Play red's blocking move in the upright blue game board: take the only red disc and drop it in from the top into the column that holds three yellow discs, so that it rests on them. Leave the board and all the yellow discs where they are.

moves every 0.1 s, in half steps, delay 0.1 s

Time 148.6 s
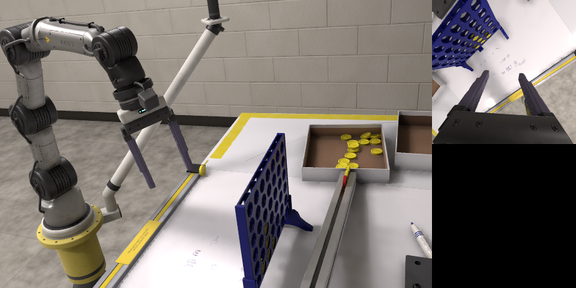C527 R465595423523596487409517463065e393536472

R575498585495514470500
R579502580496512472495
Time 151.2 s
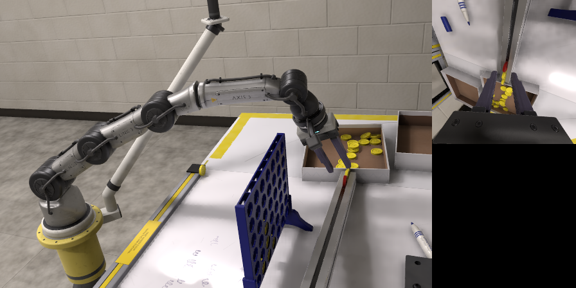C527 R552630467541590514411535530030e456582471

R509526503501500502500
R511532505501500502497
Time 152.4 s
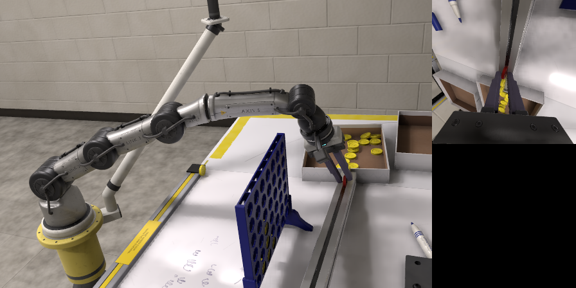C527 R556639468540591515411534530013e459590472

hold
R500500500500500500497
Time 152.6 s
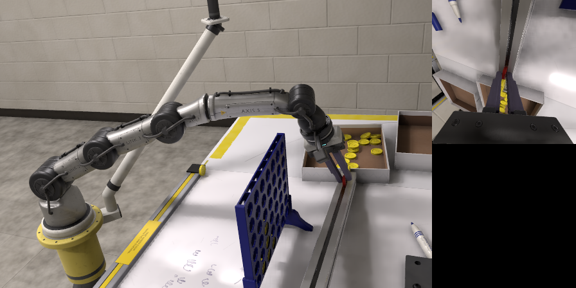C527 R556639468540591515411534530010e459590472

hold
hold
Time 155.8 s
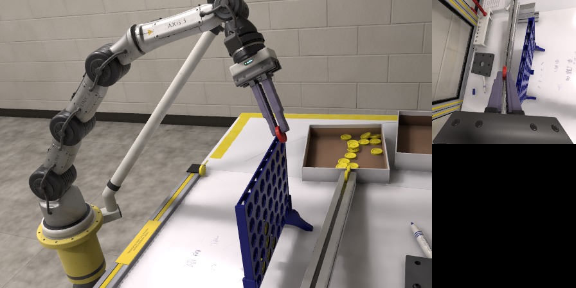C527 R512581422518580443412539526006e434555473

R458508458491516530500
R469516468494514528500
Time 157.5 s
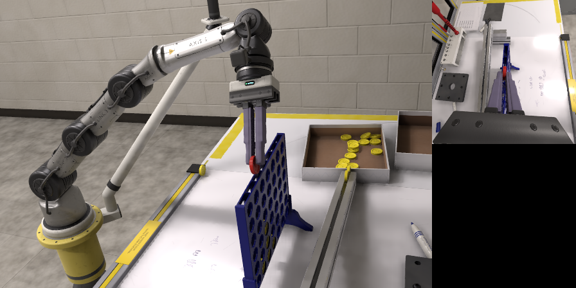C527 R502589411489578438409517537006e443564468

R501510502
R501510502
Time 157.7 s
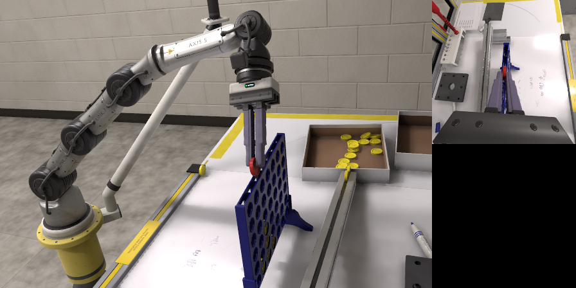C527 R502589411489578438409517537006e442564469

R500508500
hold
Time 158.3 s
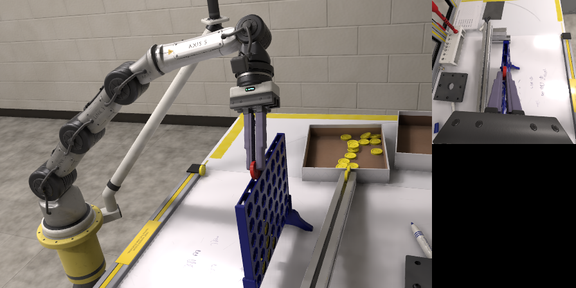C527 R502591411489578438409517537013e441563469

hold
hold
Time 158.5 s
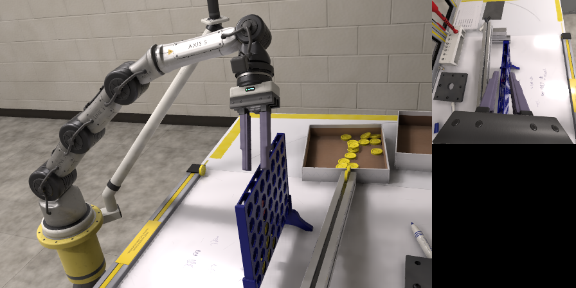C527 R502591411489578438409517537022e441563469

R496492505502500499508
R490476514502498496500
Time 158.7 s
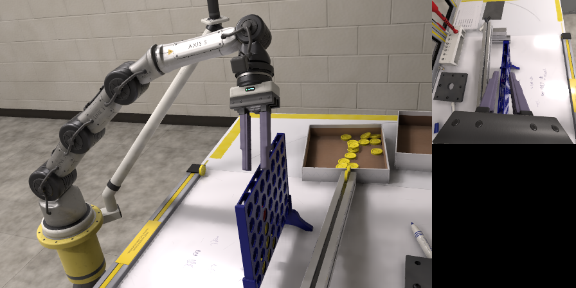C527 R502591412489578438409517537029e441563469

R479462526504498492516
R464456536509496485500
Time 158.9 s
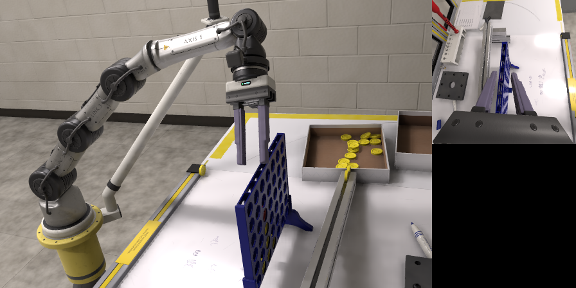C527 R501588414491579439409518537037e440561469

R452460539511494481517
R447468535513494480500
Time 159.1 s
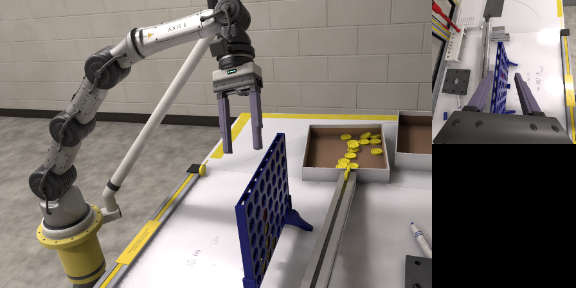C527 R496583418498581442409523536053e433554472

R453478531513494480510
R462484525511494483500
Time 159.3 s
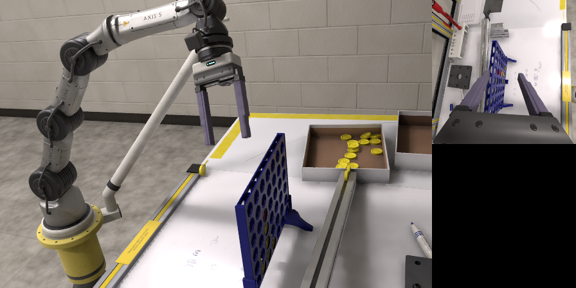C527 R490580421505584445411528535068e421546474

R475492517508496490500
R490496507
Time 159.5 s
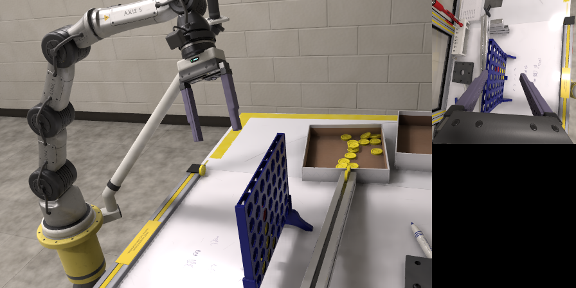C527 R486578424511585448412532534071e413541476

hold
R500500500
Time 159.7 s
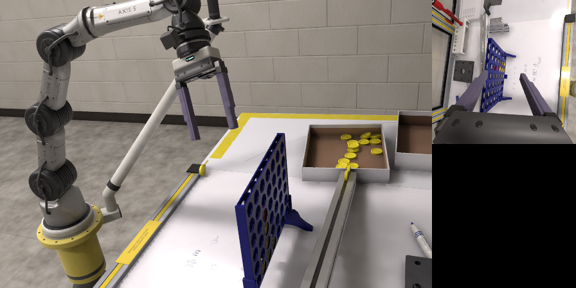C527 R486578424512585449412533534071e410540476

hold
hold
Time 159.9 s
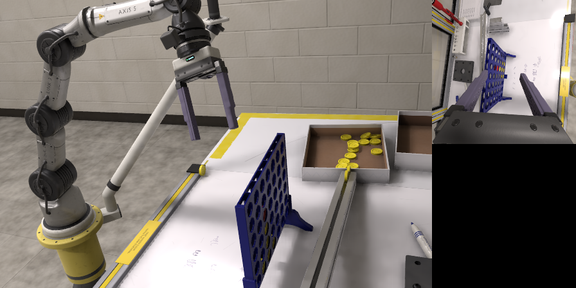C527 R486578424512585449412533534071e410540476

hold
hold
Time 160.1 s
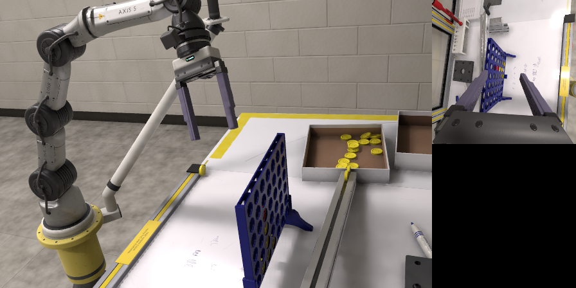C527 R486578424512585449412533534071e410540476

hold
hold
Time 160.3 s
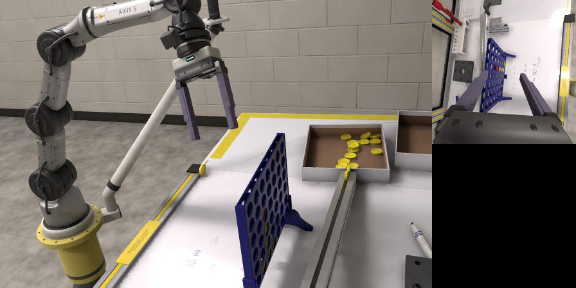C527 R486578424512585449412533534071e410540476

hold
hold
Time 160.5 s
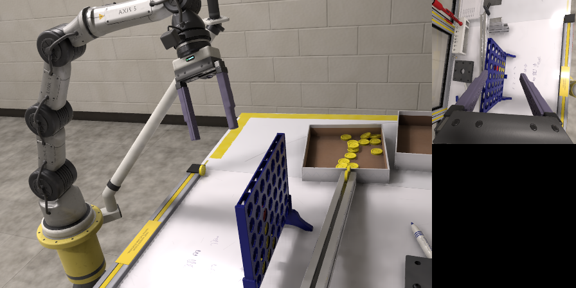C527 R486578424512585449412533534071e410540476

hold
hold
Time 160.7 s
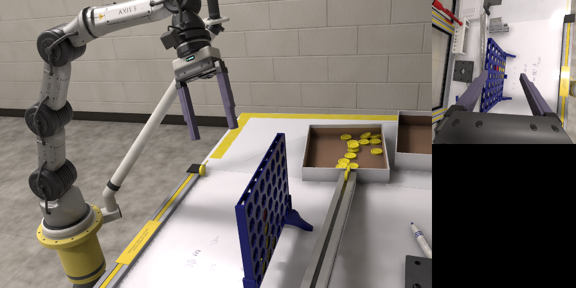C527 R486578424512585449412532534071e410540476

hold
hold
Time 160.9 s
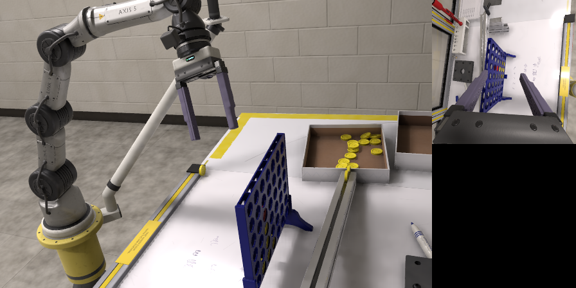C527 R486578424512585449412533534071e410540476

hold
hold
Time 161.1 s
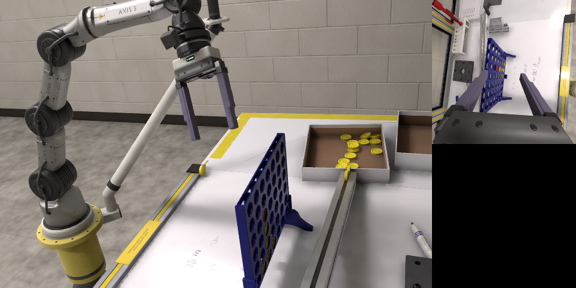C527 R486578424512585449412533534071e410540476

done
